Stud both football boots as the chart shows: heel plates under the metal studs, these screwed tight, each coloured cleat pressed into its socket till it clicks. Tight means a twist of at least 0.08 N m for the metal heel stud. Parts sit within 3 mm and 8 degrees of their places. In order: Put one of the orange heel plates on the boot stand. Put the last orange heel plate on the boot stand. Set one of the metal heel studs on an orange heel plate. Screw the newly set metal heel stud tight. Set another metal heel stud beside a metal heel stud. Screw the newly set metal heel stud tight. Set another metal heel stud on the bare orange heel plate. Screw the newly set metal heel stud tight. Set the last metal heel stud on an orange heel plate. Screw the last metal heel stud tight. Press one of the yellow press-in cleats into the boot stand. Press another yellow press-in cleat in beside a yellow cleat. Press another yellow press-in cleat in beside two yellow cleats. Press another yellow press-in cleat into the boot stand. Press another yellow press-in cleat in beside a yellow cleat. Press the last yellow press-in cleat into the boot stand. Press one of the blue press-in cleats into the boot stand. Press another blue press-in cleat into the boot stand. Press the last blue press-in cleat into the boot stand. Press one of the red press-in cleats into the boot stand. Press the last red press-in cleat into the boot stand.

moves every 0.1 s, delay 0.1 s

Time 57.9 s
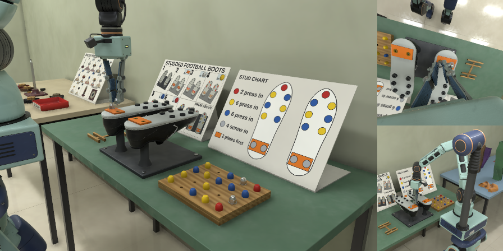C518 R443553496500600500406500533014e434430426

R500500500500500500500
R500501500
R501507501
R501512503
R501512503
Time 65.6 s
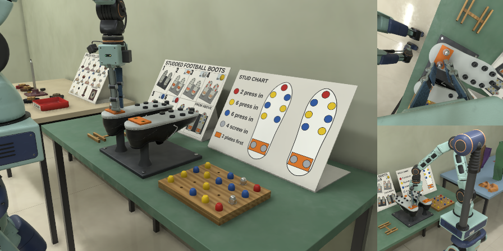C518 R443559497500600500503500600024e426429434

R500500499500445500500
R500500500500445500500
R500500501500446500500
R500500500500455500500
R500500500500475500500
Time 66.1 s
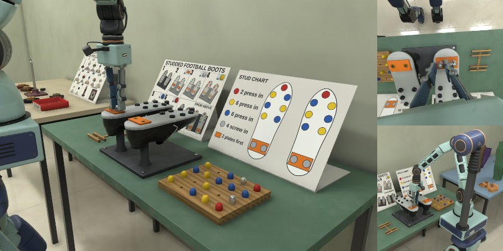C518 R443559496500600500411500545024e435432430

hold
R500500500
hold
R500500500500500500475
hold
hold
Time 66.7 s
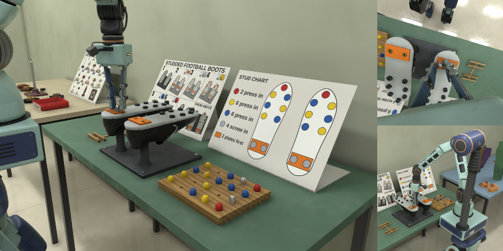C518 R443559496500600500406500533022e436432430

hold
hold
hold
R500500500500509500500
R500500500500531500500
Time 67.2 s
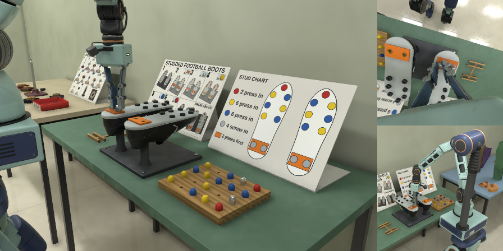C518 R443559496500600500406500533014e436432430

R500500500500548500500
R500500500500553500500
R500500500500555500500
R500500501500555500500
R500500500500554500500
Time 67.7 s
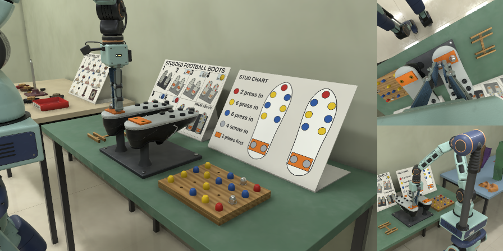C518 R443559496500600500461500592014e429430433

R501500500500554500500
R500500500500555500500
R500500500500555500500
R500500501500555501500
R500500501500554501500
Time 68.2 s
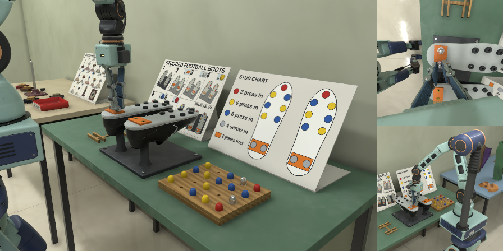C518 R443559496500600500568500573014e422428436

R500500501500555500500
R500500501500555500500
R500501501500555500500
R500501501500554500500
R500501501500555500500
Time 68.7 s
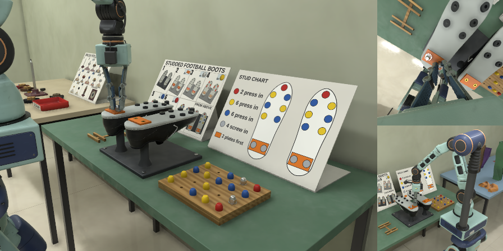C518 R443559496500600500598500478014e417428439

R500501501500555500500
R500501501500555500500
R500501501500554500500
R501500501500555500500
R501500501500555500500
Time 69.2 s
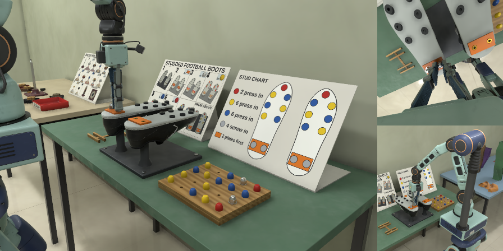C518 R443559496500600500539500408014e414428441

R501500500500555500500
R500500500500555500500
R500500500500554500500
R500500500500555500500
R500500500500555500500
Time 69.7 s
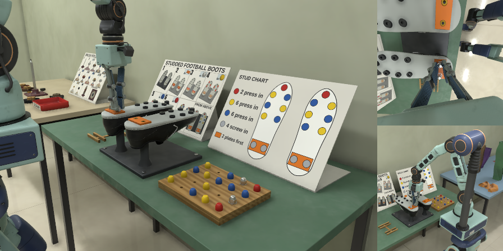C518 R443559496500600500432500427014e409428443

R501500500500555500500
R501500500500554500500
R500500500500554500500
R500500500500547500500
R500500500500526500500
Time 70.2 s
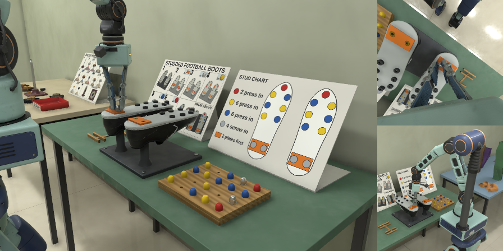C518 R443559496500600500402500520014e406428446

hold
hold
R500500500500500500514
R500500500500500500510
hold
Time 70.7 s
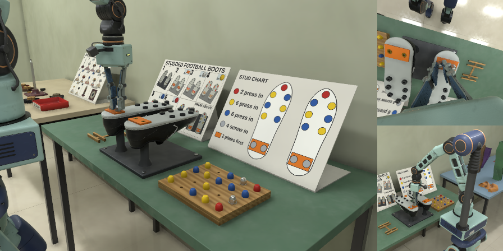C518 R443559496500600500406500534022e405428446

hold
R500500500500498500500
R500500500500481500500
R500500500500459500500
R500500501500448500500
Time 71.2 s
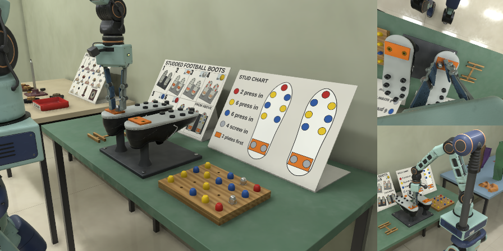C518 R443559496500600500402500522024e406428446

R500500501500445500500
R500500500500446500500
R500500500501445500500
R500501500501444500500
R500501499500446500500
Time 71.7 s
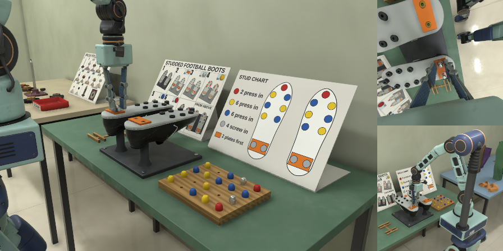C518 R443559497500600500431500428024e410428443

R500500500500446500500
R500499500500446500500
R500500500500445500500
R500500500500445500500
R500500500500445500500
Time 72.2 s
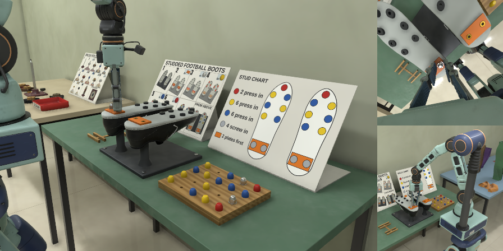C518 R443559497500600500537500407024e414428441

R500500500500445500500
R500501500500446500500
R500500500500445500500
R500500500500444500500
R500500499500445500500
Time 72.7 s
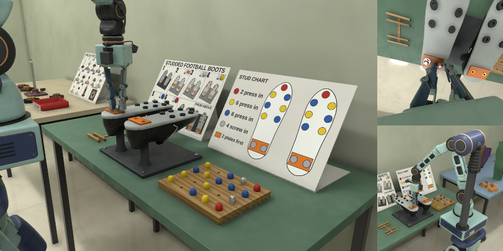C518 R443559497500600500599500487024e419428439

R500500500500446500500
R500500500500446500500
R500500500500446500500
R500500500500446500500
R500500500500445500500
